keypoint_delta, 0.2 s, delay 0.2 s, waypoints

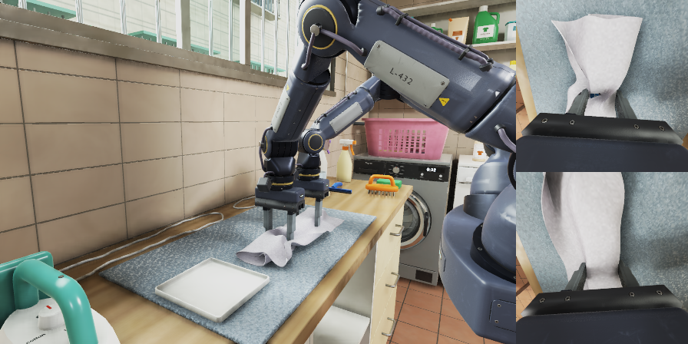R 140 284 852, 1 100 -1, -85 1 52, 54. L 54 281 719, 1 100 0, -86 1 52, 48. Base. Camera 305, 0 17 99, 100 -1 0

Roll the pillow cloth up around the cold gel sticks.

R501501501495500503503500498 L500500500482499509513501491 B500500500
